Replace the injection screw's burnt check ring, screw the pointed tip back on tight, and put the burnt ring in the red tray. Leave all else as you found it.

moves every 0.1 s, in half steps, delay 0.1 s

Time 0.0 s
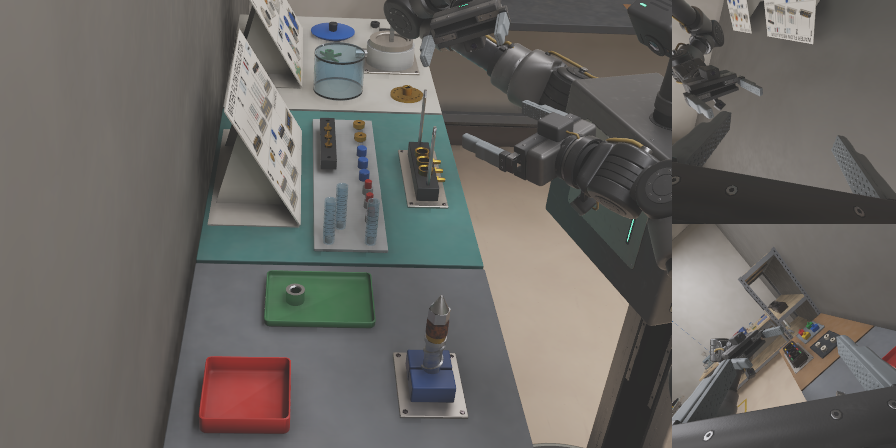C534 R555633571479507403413543522110e549659688 L563642528438507578423515438110e612664419

hold
Re509494507
Re524484520
Re535476527
Re539474529
Re537476529
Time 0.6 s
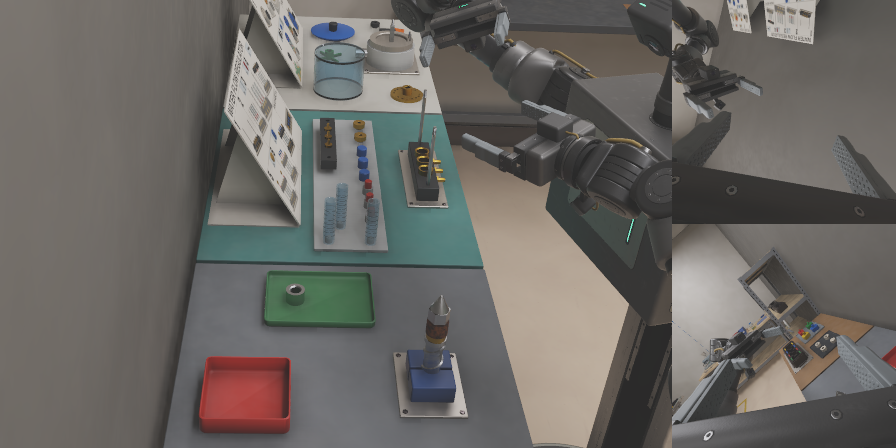C534 R555633571478507403413543522110e553657691 L563642528438507578423515438110e612664419

Re536474521
Re534474521
Re532476517
Re531476515
Re531476513
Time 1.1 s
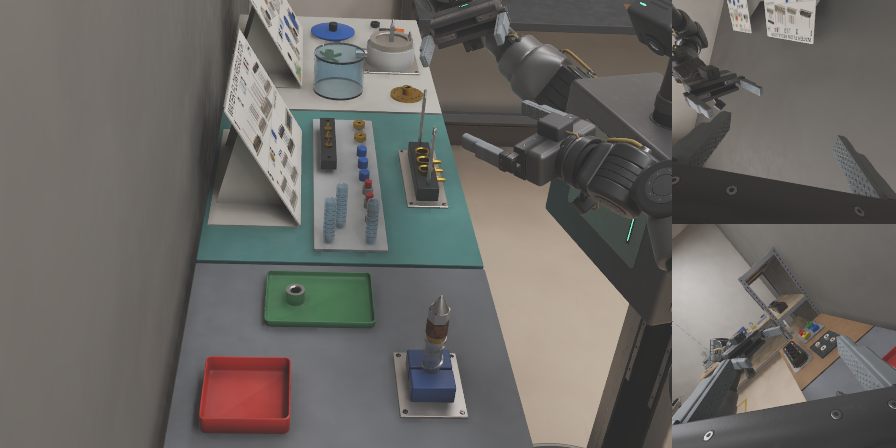C534 R555633571479507403413543522110e561650697 L563642528438507578423515438110e612664419

Re531476513
Re527478510
hold
hold
hold
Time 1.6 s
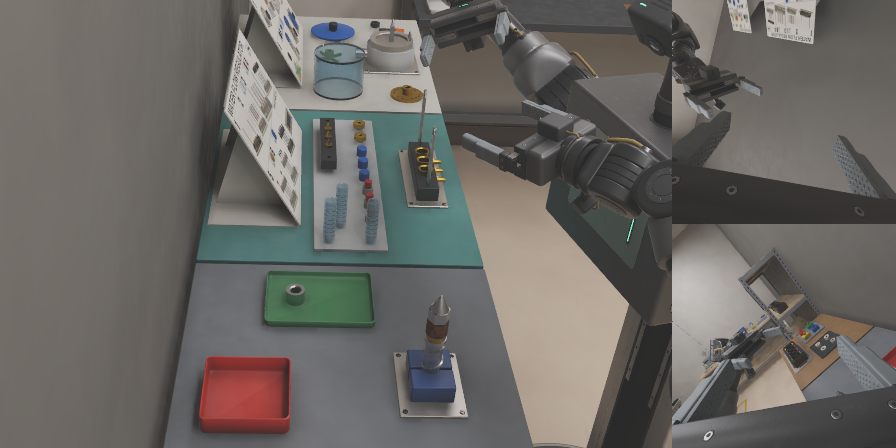C534 R555633571479507403413543522110e568645699 L563642528438507578423515438110e612664419

hold
L498504504496502500495
L497512510492504501489
L494524521484508501500
L491536529476512500494
L485550537464516501500
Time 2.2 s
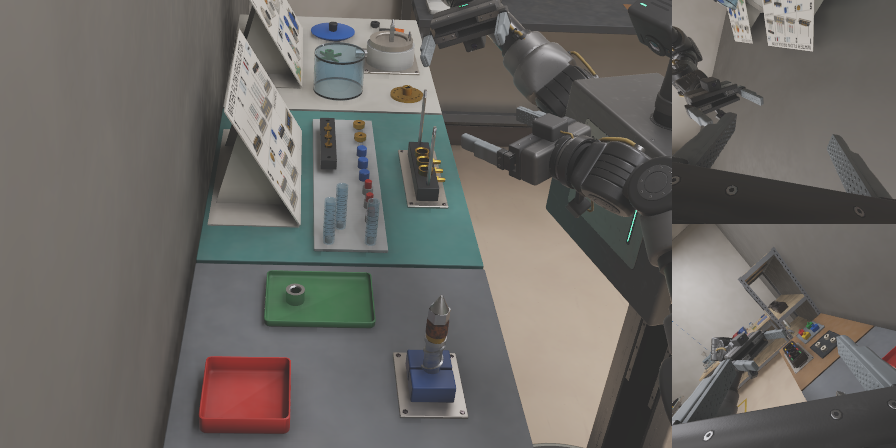C534 R555633571479507403413543522110e568645699 L563644530440511579421511439099e610664420

R500500500500500500491 L484564544456520502495
R496506496502500502500 L484576546450526504500
R489516493506498503483 L486584543446528505494
R478532484513496507500 L487586535444530503500
R472548476517492511491 L488586527444530503495
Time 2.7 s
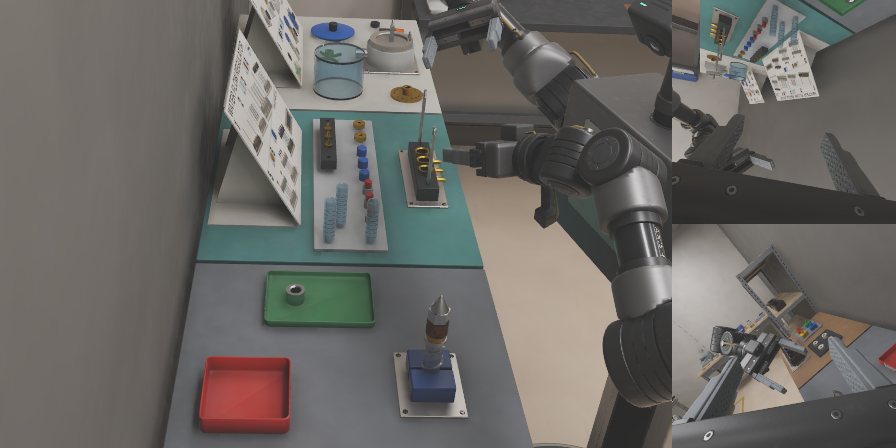C534 R554635570479509403412541523093e567645699 L559663542457543579410486458083e597660430

R463570467524488516500 L489586517446532501500
R456588460530484517492e454498460 L491586507446532501494
R454604454534480521500e447498450 L490584497446534501500
R456614454534476521492e445502445 L491578485448534501494e477452552
R466624455532472521500e441512443 L492572473447532497500e490438549
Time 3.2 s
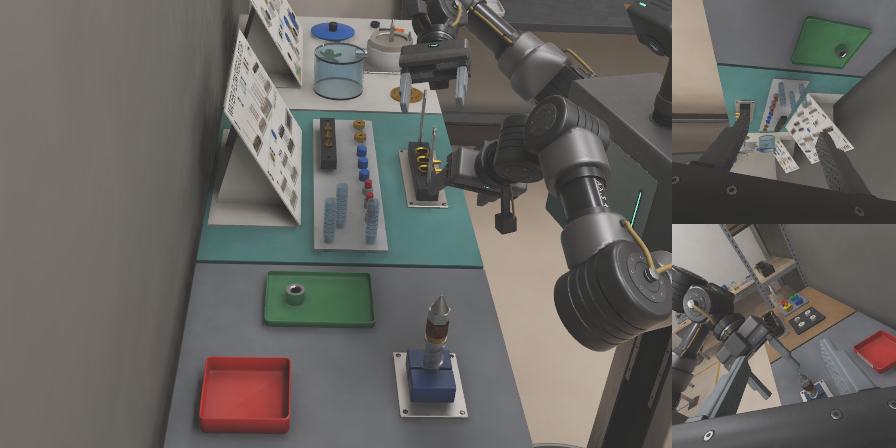C534 R544656561489530405404523518069e557645690 L556684544476576560404474495066e585652444

R474628458528468520492e442516439 L491566463447532497494e502420550
R486630461526464520500 L490560451449532494500e509414553
R493628464522464518500 L487550441449530492500e511414557
R501624468519464514500 L486538431453528492500e511424559
R507614471515466511500 L486528431457524492500e509434561
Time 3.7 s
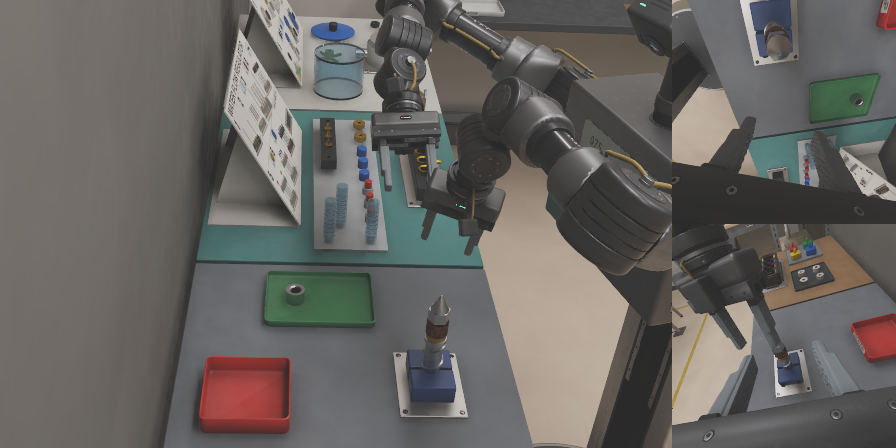C534 R539688551509550414400505493060e543649675 L553700533492596526406484531060e585634457

R510594477511470509500 L489518439463520493500e511444555
R511572483507476507500 L491510449471516495500e513452551
R509548489505482506500 L495504464480510496500e511464537
R507528493502490504500 L496500476488506497500e508474525
R504514498 L499500488494502499500e505486514
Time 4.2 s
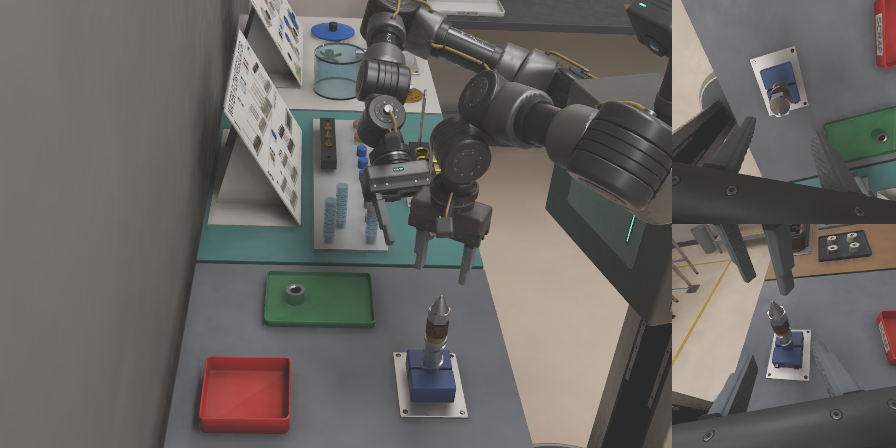C534 R541707546524557421404500471060e535656664 L550703520500600502412499547060e588621469

hold
R500500500 L500500500
hold
hold
L502508500500500500493
L502518500500500500488
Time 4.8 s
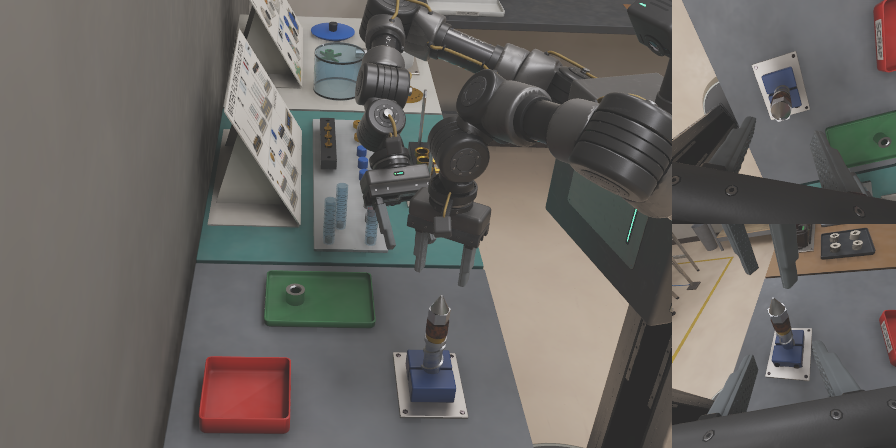C534 R542708546524557422404500471060e534657663 L550703519500600500412500547060e589619471

L504538500
L504552502500500500495
L506564501
L504564500
L504558500
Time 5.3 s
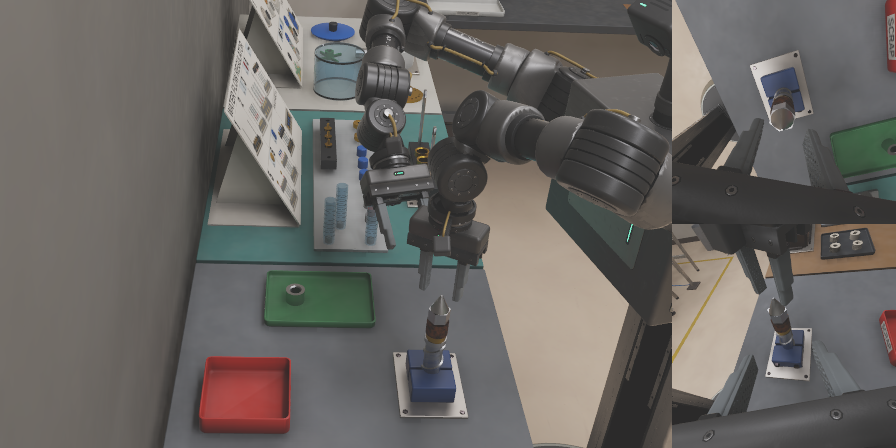C534 R542708546524557422404500471060e534657663 L551713519500600500412500547044e584625470

L502546500
L502530500
L502518500
hold
L500502500
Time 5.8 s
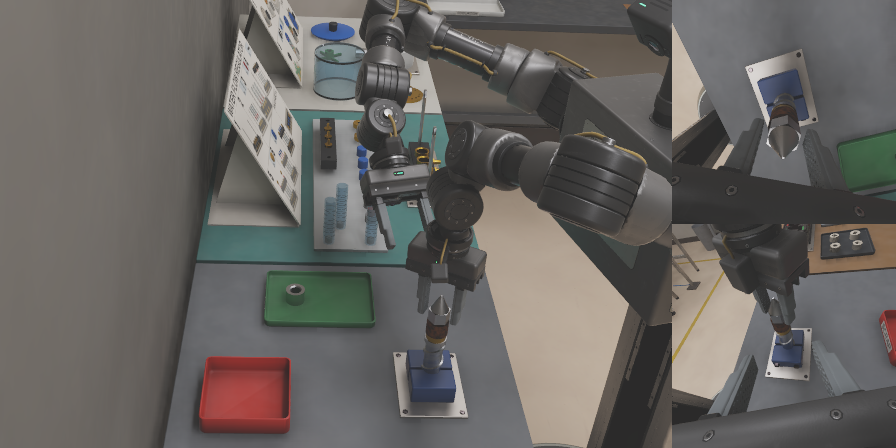C534 R542708546524557422404500471060e534657663 L551723519501600500412501547044e580631469

hold
L500500500500502500460
L500500500500502500460
L500500500500500500460
L500500500500500500470
hold
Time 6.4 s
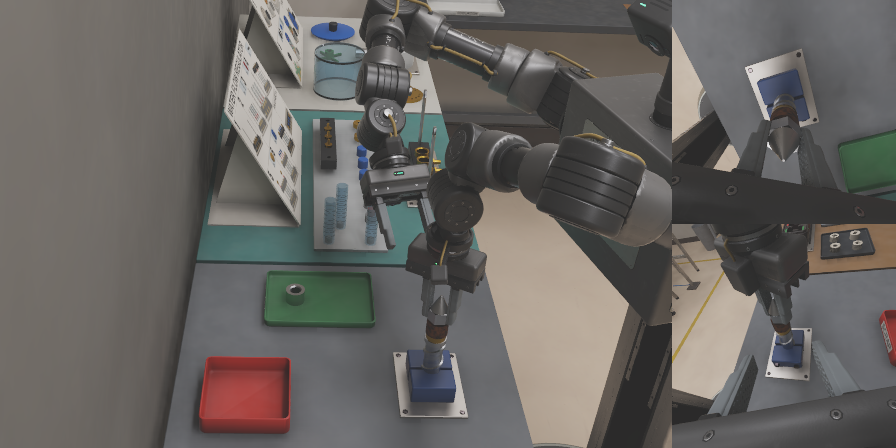C534 R542708546524557422404500471060e534657663 L551724519500600500412500548030e580631469

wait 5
L500500500500494500500
L500500500500490500500
L500500500500482500500
L500500500500478500500
L500500500500478500500
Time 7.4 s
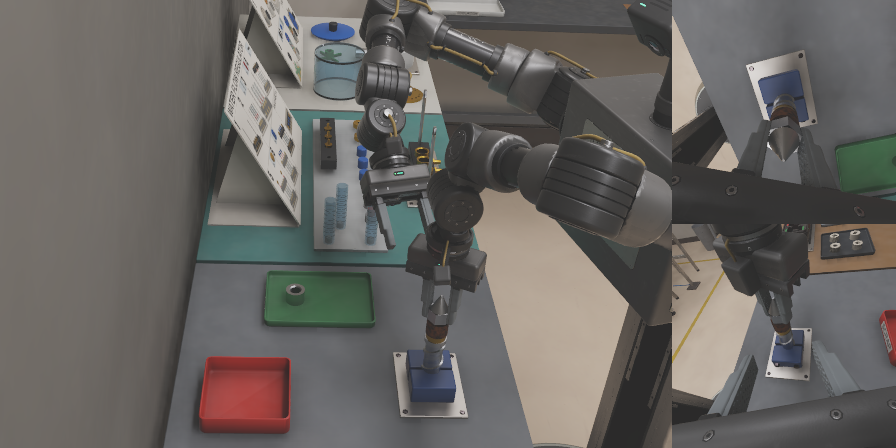C534 R542708546524557422404500471060e534657663 L551724519500600500410500544029e580631469

L500500500500480500500
L500500500500482500500
L500500500500484500500
L500500500500484500500
L500500500500480500500
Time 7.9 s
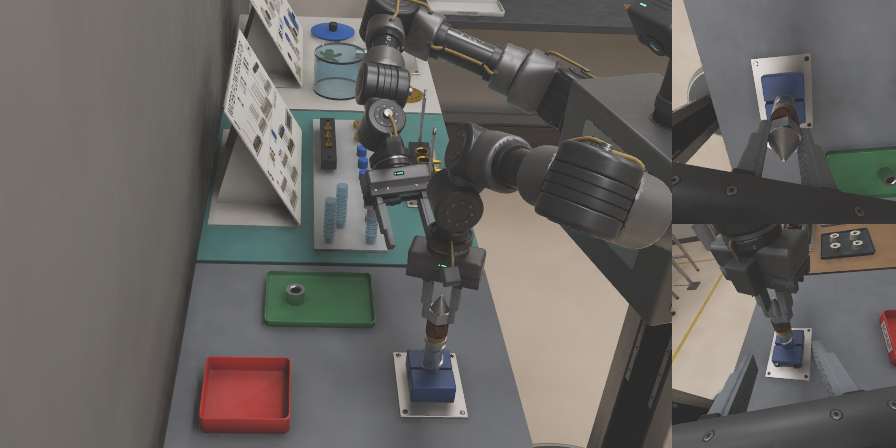C534 R542708546524557422404500471060e534657663 L551724519500600500404500529029e580632469

L500500500500460500500
L500500500500434500500e500502500
L500500500500410500500
L500500500498398500500
L500500500498392500500
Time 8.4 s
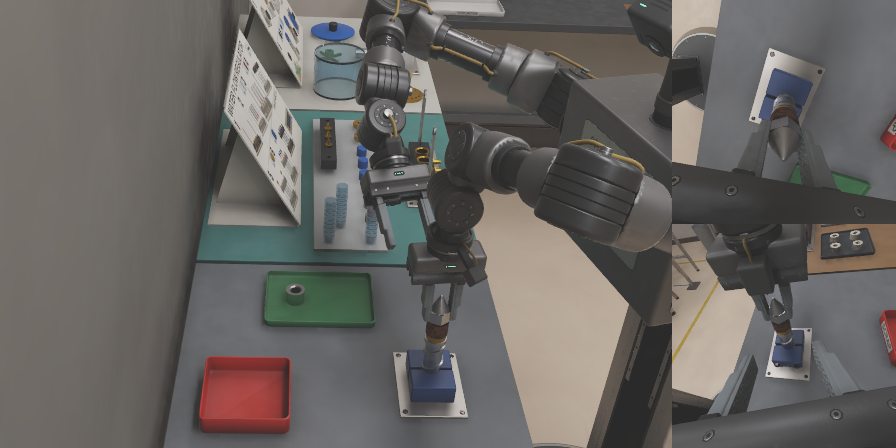C534 R542708546524557422404500471060e534657663 L551724519500600500402500478029e580633468

L500500500498388500500
L500500500498388500500e500496502
L500500500498388500500e503486508
L500500500498388500500
L500500500498388500500
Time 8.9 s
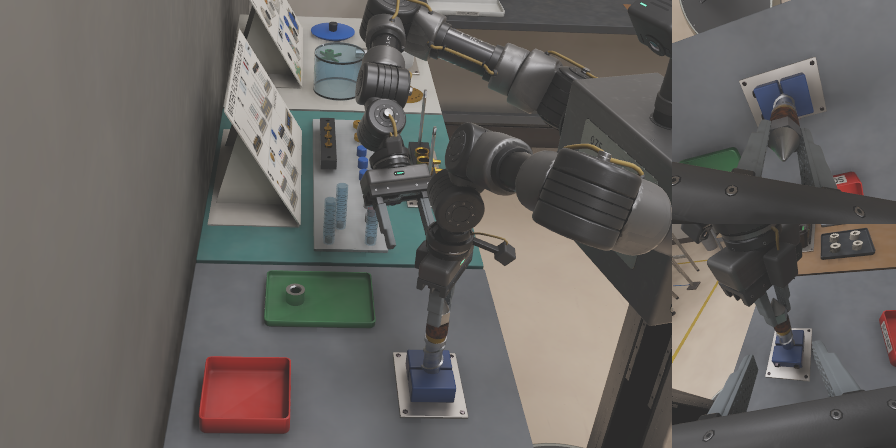C534 R542708546524557422404500471060e534657663 L551723519500600501461500408029e579634467

L500500500498388498500e498504502
L500500500498388498500e503488510
L500500500498390498500
L500500500498390498500
L500500502500388498500e496508500
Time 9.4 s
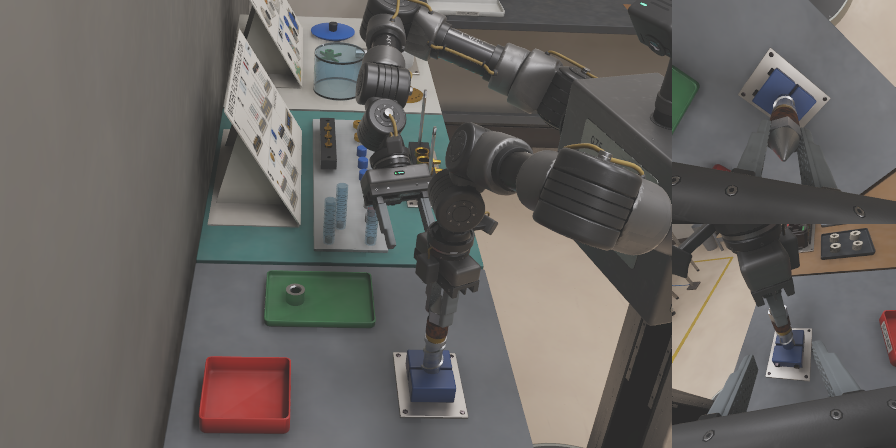C534 R542708546524557422404500471060e534657663 L551723519500600500545501411029e579634467

L500500502500388498500e501494506
L500500502500390498500e503488508
L500500502500388498500
L500500502500388498500
L500500502500388498500e498506500
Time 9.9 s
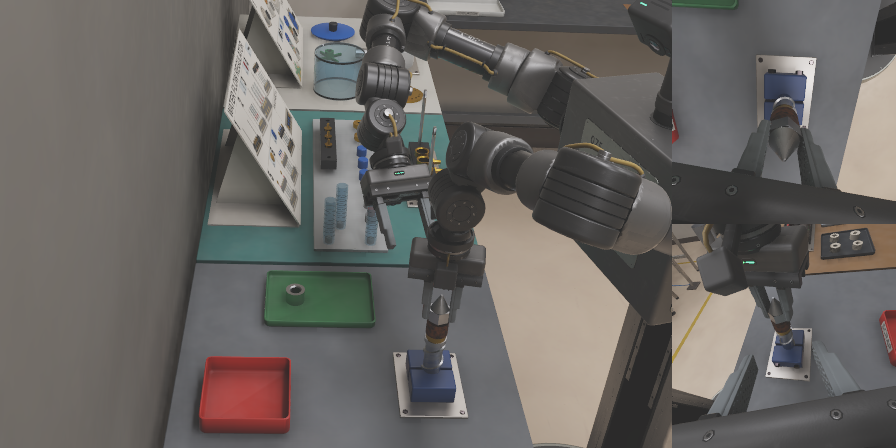C534 R542708546524557422404500471060e534657663 L551723519499600500600501495029e579634467

L500500502500390498500e505488506
L500500502500388498500
L500500502500388498500
L500500502500388498500e496510496
L500500502500388498500
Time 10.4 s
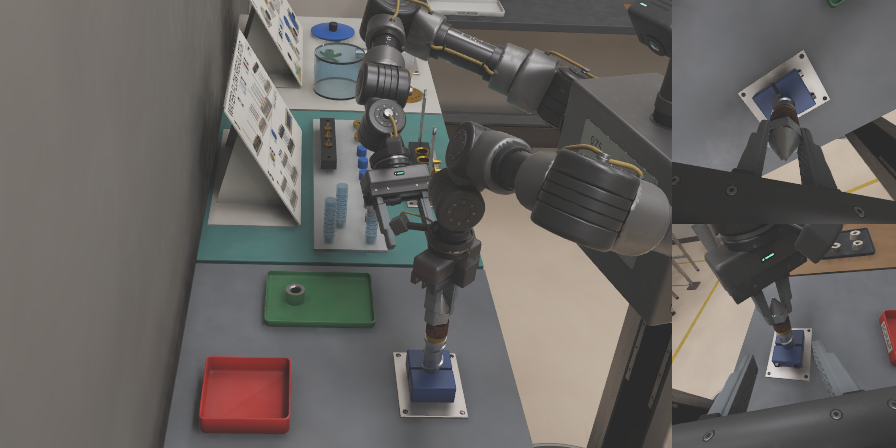C534 R542708546524557422404500471060e534657663 L551723519500600500562501578029e579635467

L500500502500394500513
L500500502500432500500
L500500502502472498500
hold
L500498500500500500500
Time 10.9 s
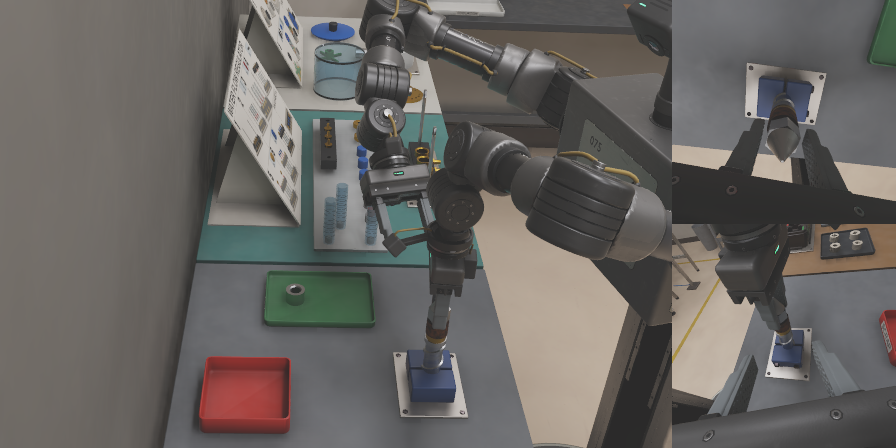C534 R541708546524557422404500471060e534657663 L551723519500600500508500600042e578637467

hold
L500500498
hold
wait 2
L502500500500548500500
L502500500500598500500e507484505
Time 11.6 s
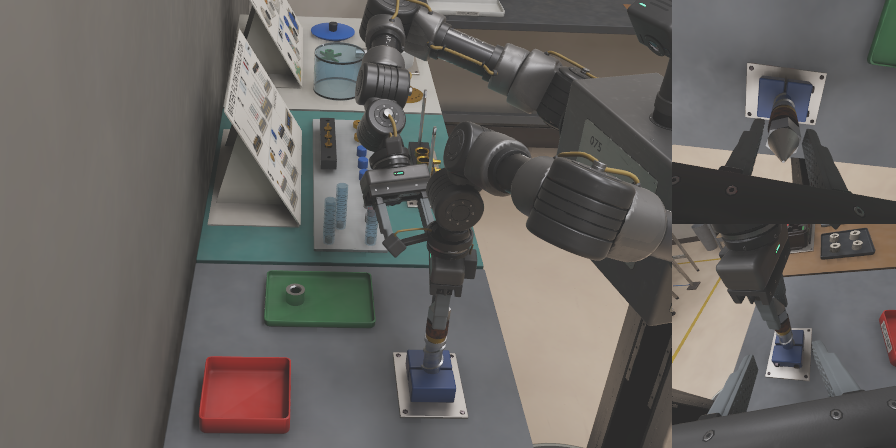C534 R542708546524557422404500471060e534657663 L551723519500600500509500600042e578637467

L500498500500626500500
L500498500500628500500
L500500502502630500500e507484507
L500500500500630500500
L500498500500628500500
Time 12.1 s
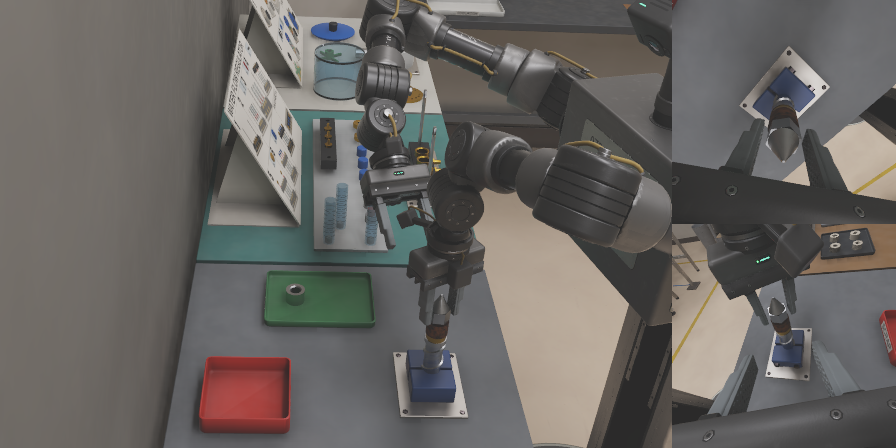C534 R542708546524557422404500471060e534657663 L551723519500600500586500550042e579634468

L502498500500628500500e507484507
L500500500502628500500
L500500500500628500500
L500500500500628500500e507482511
L500500500500628500500
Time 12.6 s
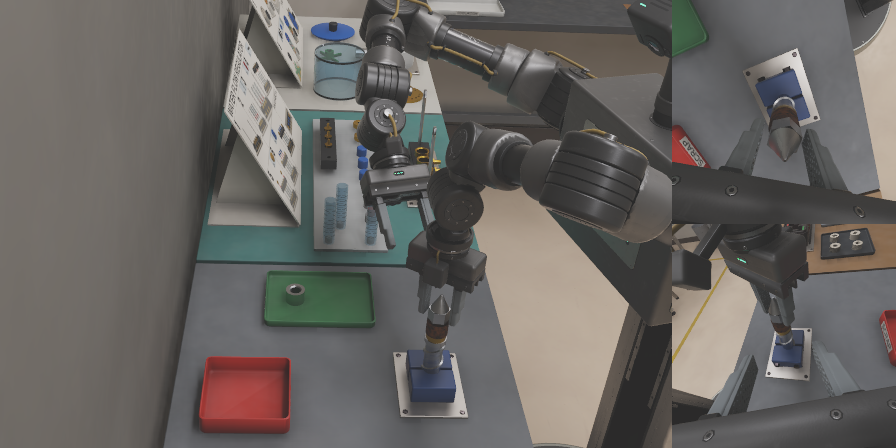C534 R542708546524557422404500471060e534657663 L551723519500600500584500446042e581630470

L500498500502628500500
L500500500502628500500e509482509
L500500498500628500500
L500500500500628500500
L502500500500628500500
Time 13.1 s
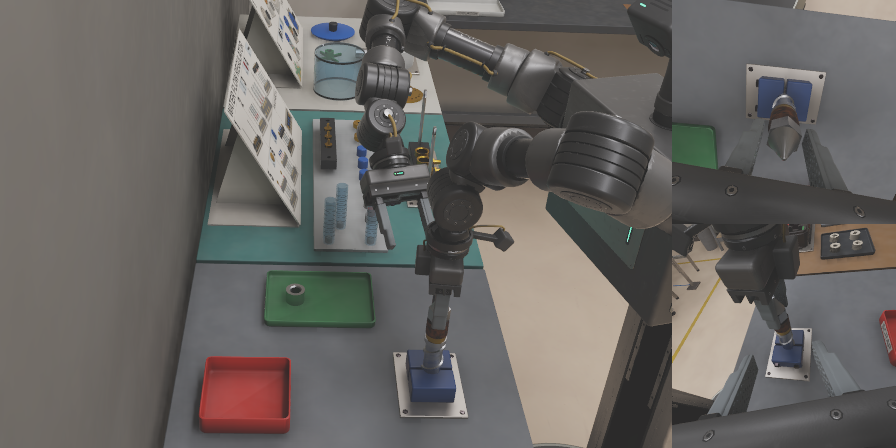C534 R542708546524557422404500471060e534657663 L551723519500600500479500402042e583625473

L500500500502628500500e509482509
L500500500502628500500
L500498500502628500500
L502498500500630500500
L500500500500628500500e509482515
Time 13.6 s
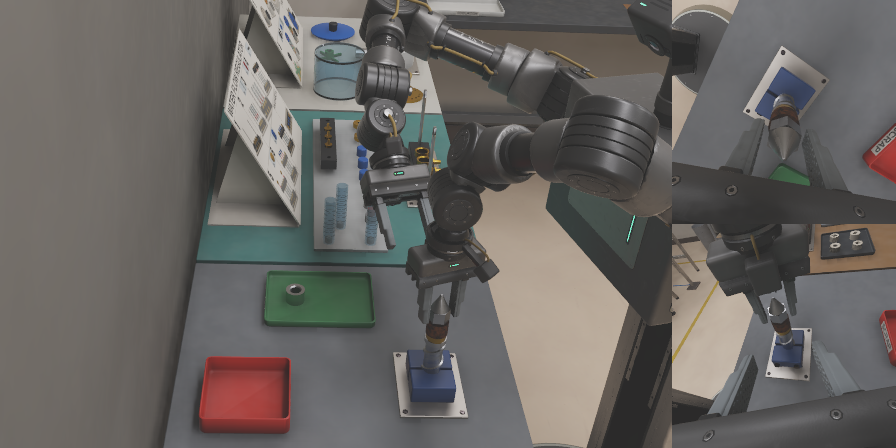C534 R542708546524557422404500471060e534657663 L551723519500600500403500474042e584622475

L502502500500630500500
L500500500502620500460
L500498500502580500460
L500500500500534500460
L500500500500506500470
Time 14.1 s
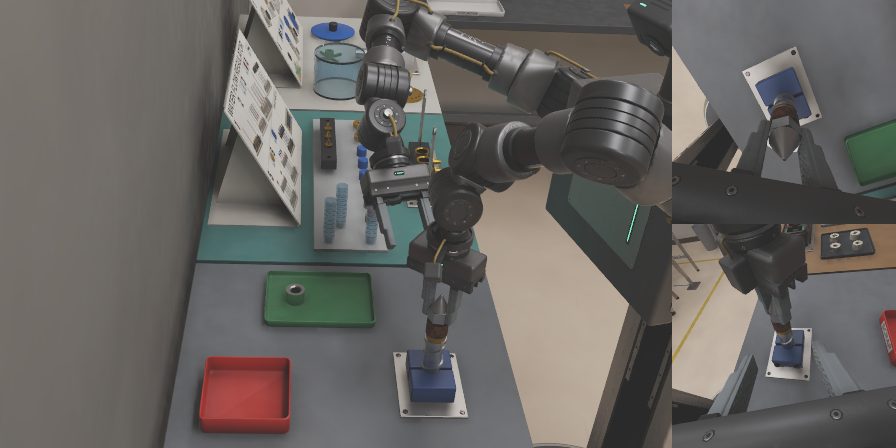C534 R542708546524557422404500471060e534657663 L551723519500600500420500559030e586618478

hold
hold
hold
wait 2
L500500498500454500500e500500500
L500500498498410500500
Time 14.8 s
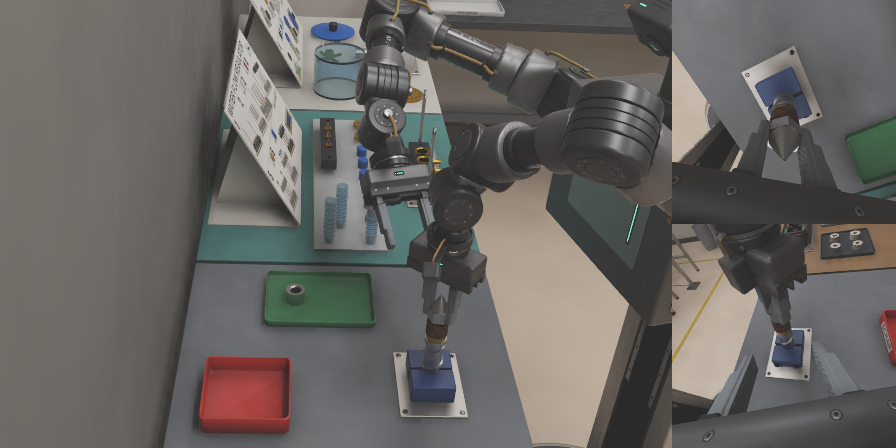C534 R542708546524557422404500471060e534657663 L551723519500600500420500560029e586618478

L500500498498384500500
L500500498498382500500
L500500498498380500500
L500500498498380500500e493512491
L500500500498380500500
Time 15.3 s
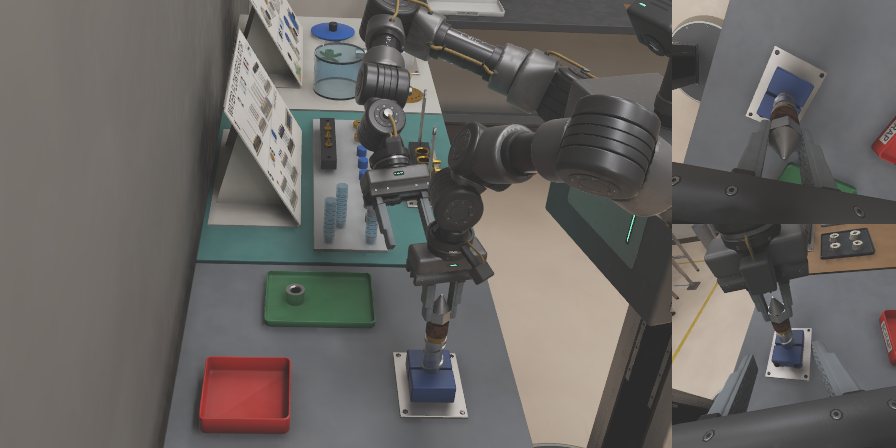C534 R542708546524557422404500471060e534657663 L551723519500600500406500465029e585621475

L502500500498382498500
L502500500500380498500e493512493
L502500500500380498500
L502500500498380498500
L502500500500382498500
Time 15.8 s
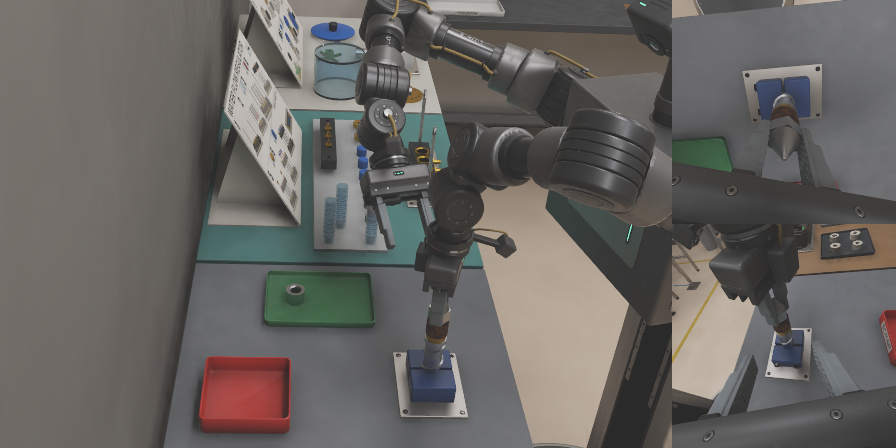C534 R541708546524557422404500471060e534657663 L551723519499600500481500402029e583624473

L502500500500380498500e493514493
L502500500500382498500
L502500502500380498500
L502500502500380498500
L502500502500380498500e493514495
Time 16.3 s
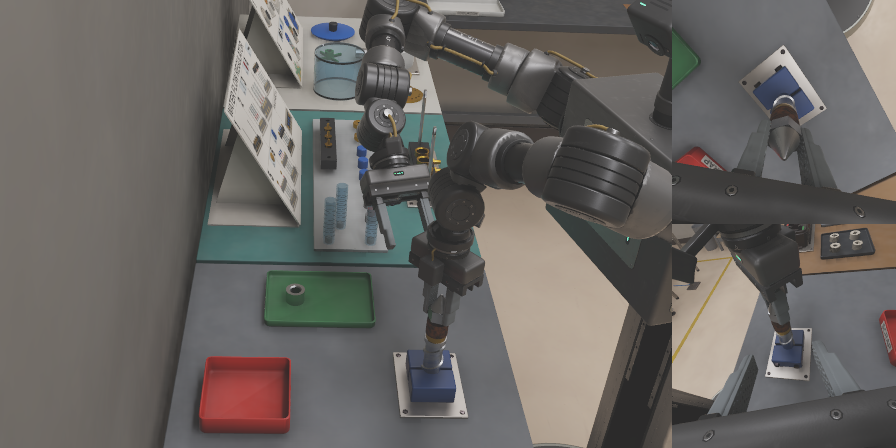C534 R542708546524557422404500471060e534657663 L551723519499600500574500433029e582628470

L502500502500380498500
L500500502500382498500
L500500502500380498500e493514495
L500500502500380500500
L500500502500382500500
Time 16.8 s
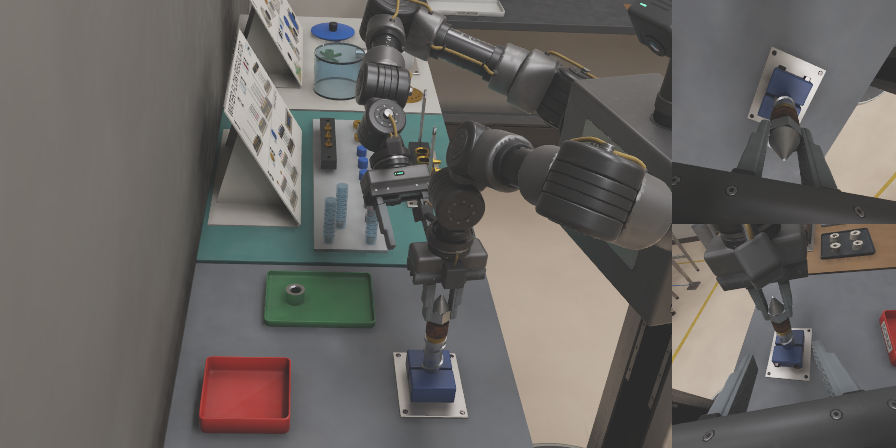C534 R542708546524557422404500471060e534657663 L551723519500600500598500518029e580632468

L500500502500380500500e495512492
L500500502500384500500
L500500502500394500500
L498500502500410500513
L498500502500444500500
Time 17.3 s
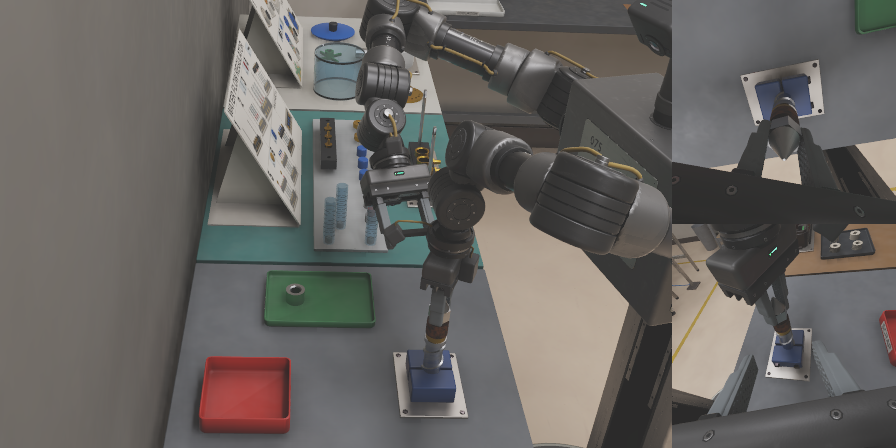C534 R542708546524557422404500471060e534657663 L552723519500600500539500592029e579635467

L498500502500476500500
L500500500
hold
hold
hold
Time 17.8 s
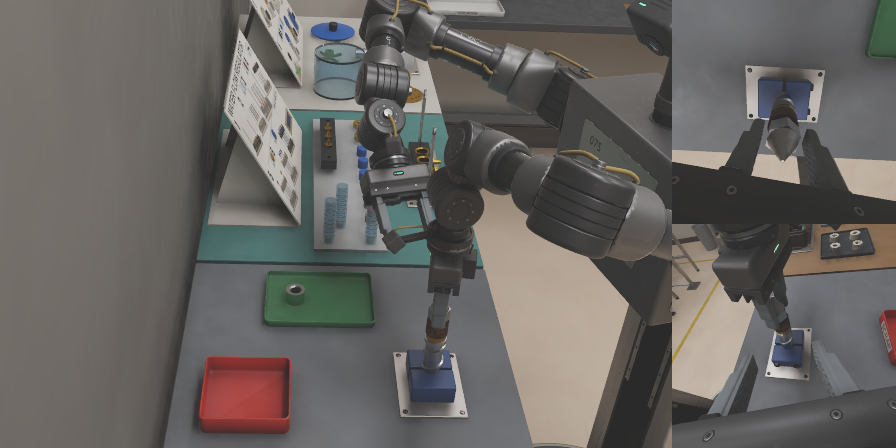C534 R541708546524557422404500471060e534657663 L551723519500600500515500599042e578637467

hold
L500500500500548500500e504490504
L500500500500598500500
L500500500502626500500
L500498500502626500500e507484505
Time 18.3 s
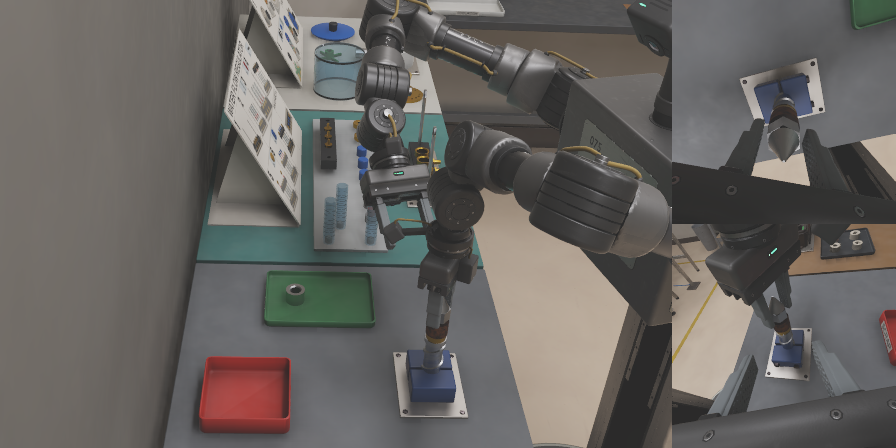C534 R542708546524557422404500471060e534657663 L551723519500600500554500584042e579635467

L500500500500626500500
L500500500500628500500
L500500502500628500500e507482509
L500498500500628500500
L502498500500628500500
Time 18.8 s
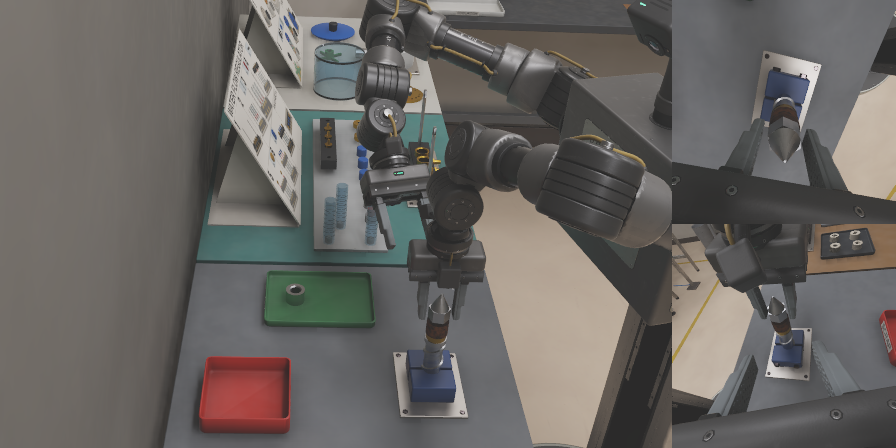C534 R541708546524557422404500471060e534657663 L551723519500600500600500491042e580632469

L500500500502628500500e509484507
L500500500502628500500
L500500500500628500500
L500498500500628500500
L500500500500628500500e507482509
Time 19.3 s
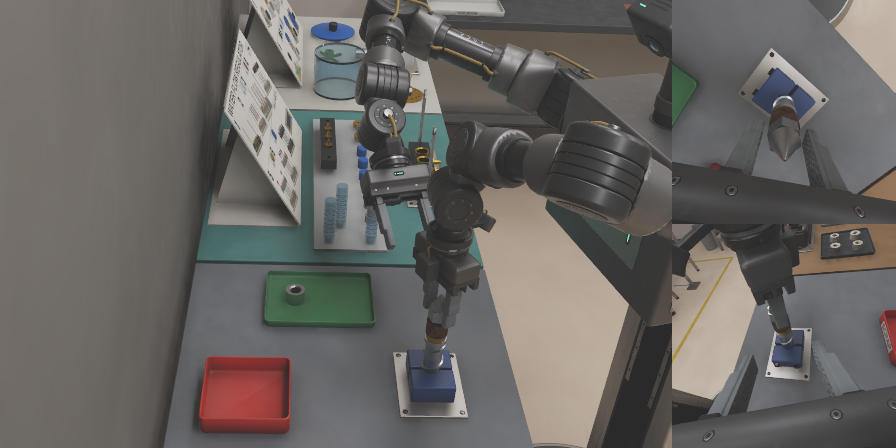C534 R542708546524557422404500471060e534657663 L551723519500600500537499407042e582628471

L500500500502628500500
L502500500502628500500e509480511
L500500500502628500500
L500498500500628502500
L500500500500626500500e509484511
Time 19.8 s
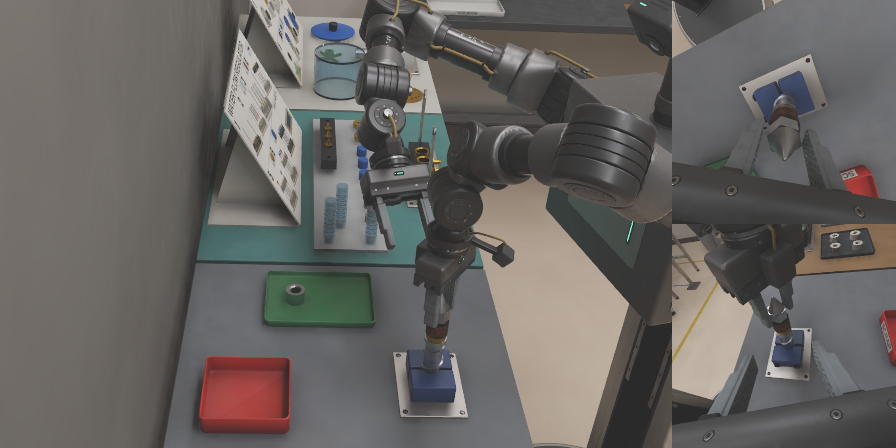C534 R542708546524557422404500471060e534657663 L551723519501600500443500418042e584623474

L500500500500626500500
L500500498500628500500
L502498500502630500500e509482513
L502500500502628500500
L500498500500620500460
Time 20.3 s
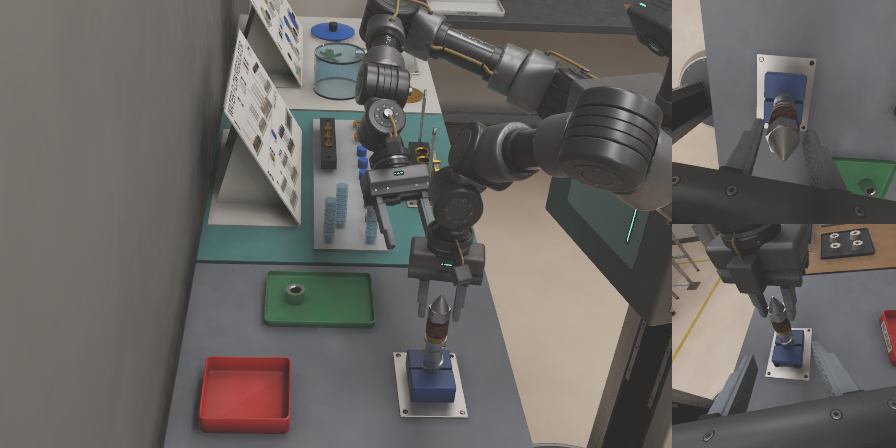C534 R542708546524557422404500471060e534657663 L551723519500600500403500524042e586620477

L500500500500578500460
L500500500500534500460
L500500500500506500464
hold
hold
hold
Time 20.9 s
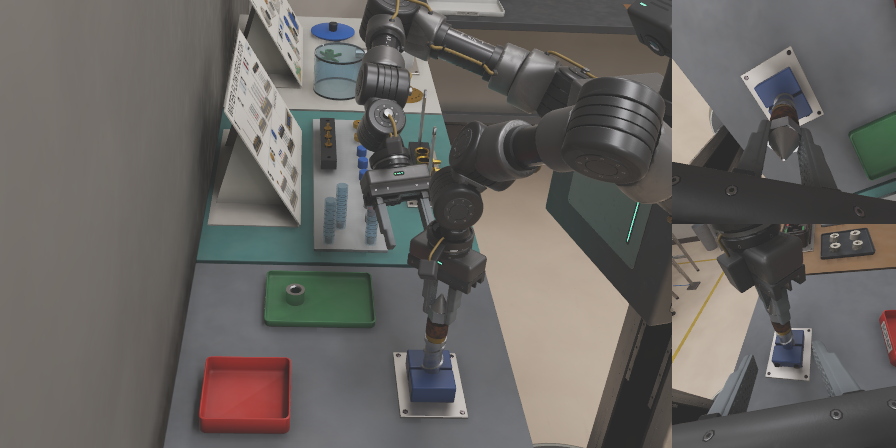C534 R542708546524557422404500471060e534657663 L551723519500600500424500565030e586618479

hold
L500500500500454500500
L500500500500408500500e495508492
L500500500500382500500
L500500500500380500500
L500500500500378500500
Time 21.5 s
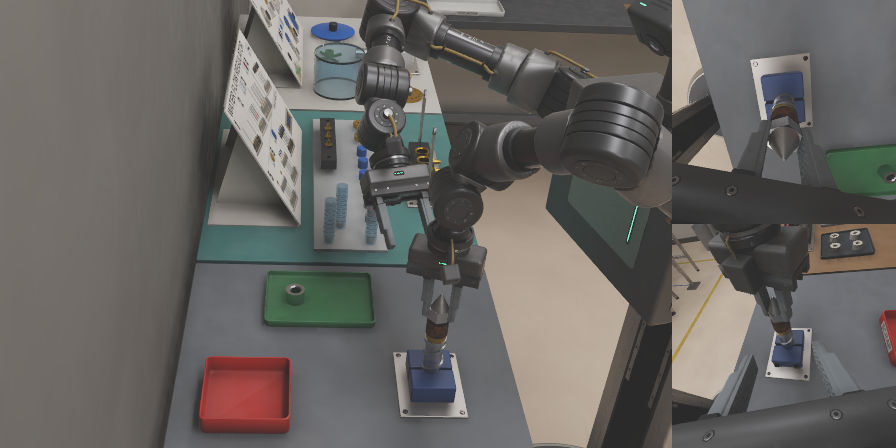C534 R542708546524557422404500471060e534657663 L551723519500600500402500521029e586619477

L500500500500378500500e495512490
L500500500500380500500
L500500500500380500500
L500500500500378500500
L500500500500378500500e493514491
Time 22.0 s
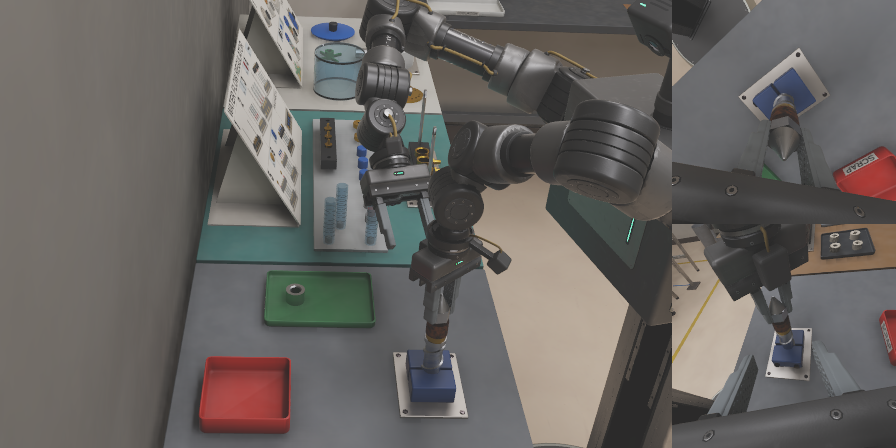C534 R542708546524557422404500471060e534657663 L551723519500600500432500427029e584623474

L500500500500380500500
L500500500500380498500
L500500500500380498500
L500500500500380498500e493512495
L500500500500378498500
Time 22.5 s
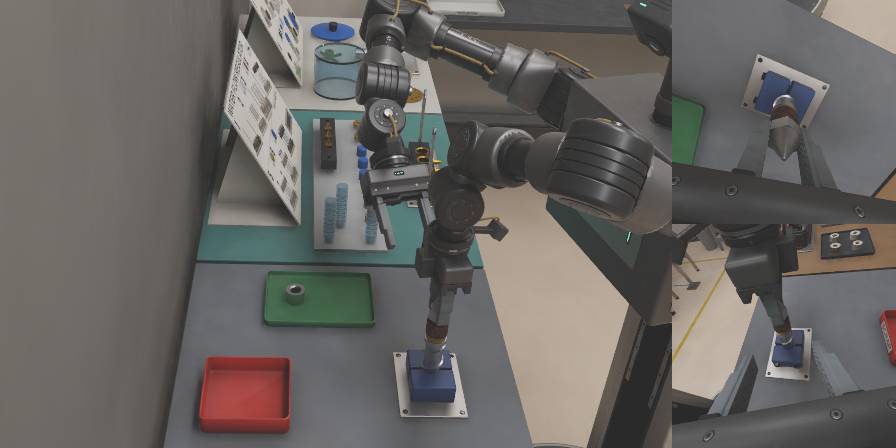C534 R542708546524557422404500471060e534657663 L551723519500600500518500402029e582627471

L500500500500378498500
L500500502500380498500
L500500502500380498500e494512497
L500500502500380498500
L500500502500378498500
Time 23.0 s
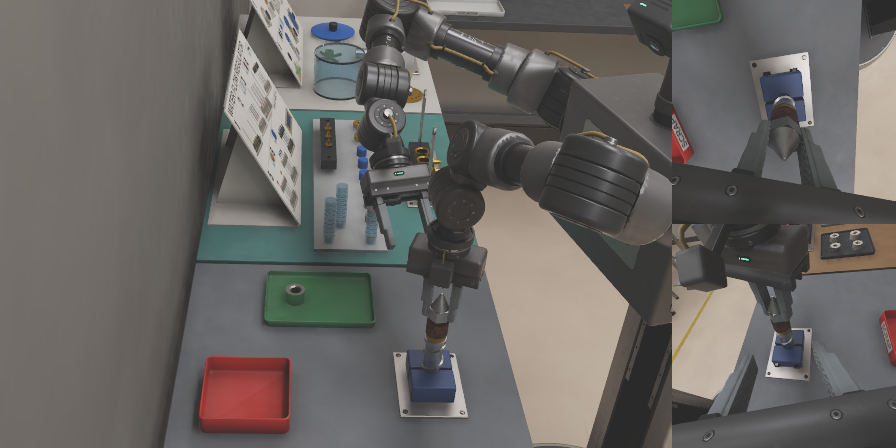C534 R542708546524557422404500471060e534657663 L551723519500600500597500476029e581630469

L500500502500378498500
L500500502500380498500e496510496
L500500502500378500500
L500500502500380500500
L500500502500392500500
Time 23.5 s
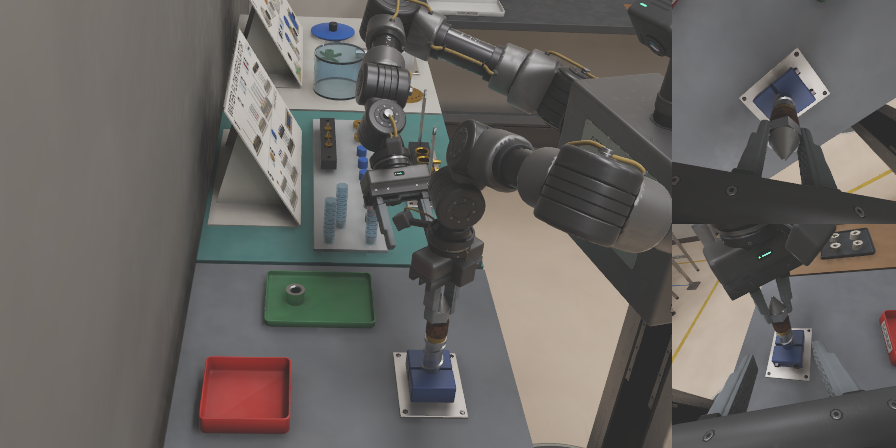C534 R542708546524557422404500471060e534657663 L551722519500600500570501571029e579634468

L500500502500410500512
L500500500500444500500
hold
L500500500
hold
